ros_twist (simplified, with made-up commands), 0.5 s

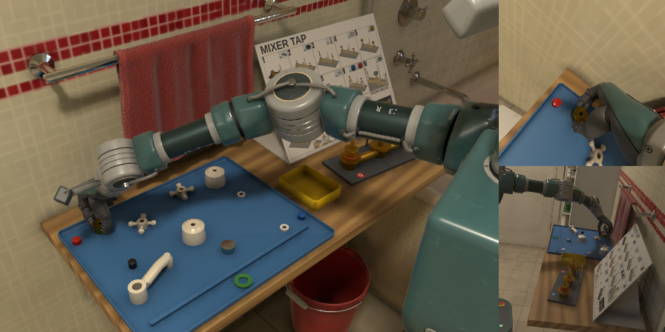R 739 47 21, 0 0 -100, 98 -17 0, 28, tips 15 25 124, 23 67 125, 6 68 125, -10 41 57, -21 40 52. Base. Camera 49 486 698, 48 -67 -57, -81 -58 1

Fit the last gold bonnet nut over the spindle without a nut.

twist: {linear: {x: 0.000, y: -0.001, z: 0.037}, angular: {x: 0.00, y: 0.00, z: 0.00}}
gripper: {position: 0.014}
thumb: {thumb_x: 0.000, thumb_y: 0.000, thumb_z: 0.000}
index: {index_x: 0.000, index_y: 0.000, index_z: 0.000}
middle: {middle_x: 0.000, middle_y: 0.000, middle_z: 0.000}
ring: {ring_x: 0.000, ring_y: 0.003, ring_z: -0.002}
little: {little_x: -0.001, little_y: 0.003, little_z: -0.003}
cmd_vel: {linear: {x: 0.000, y: 0.000}, angular: {z: 0.000}}
